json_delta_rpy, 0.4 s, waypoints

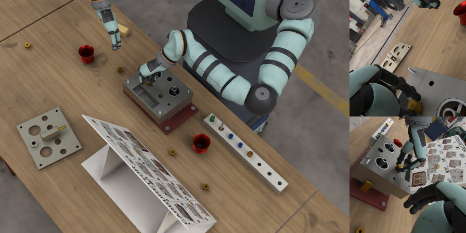R 476 -173 966, -1 1 -100, 36 93 0, 54, tips 13 6 105, 18 73 105, 3 72 105. L 478 3 916, 0 0 -100, -92 40 0, 0, tips 3 -30 105, 22 -48 106, 6 -38 59. Base. Camera 1048 630 2143, -38 -33 -86, -73 68 6

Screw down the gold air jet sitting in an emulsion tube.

{"right": {"position": {"x": 0.1, "y": 0.1, "z": 0.0}, "thumb": {"thumb_x": 0.1, "thumb_y": 0.1, "thumb_z": 0.0}, "index": {"index_x": 0.0, "index_y": 0.4, "index_z": 0.0}, "middle": {"middle_x": 0.1, "middle_y": -0.1, "middle_z": -0.1}}, "left": {"position": {"x": -0.1, "y": 0.2, "z": -0.4}, "rotation": {"roll": 0.0, "pitch": 0.0, "yaw": 0.1}, "grip": 0.13, "thumb": {"thumb_x": 7.8, "thumb_y": 7.7, "thumb_z": 0.0}, "index": {"index_x": -7.1, "index_y": -6.8, "index_z": -1.0}, "middle": {"middle_x": 0.0, "middle_y": 0.0, "middle_z": 0.1}}, "base": {"forward": 0.2, "left": -0.2, "turn_left": 0.0}}
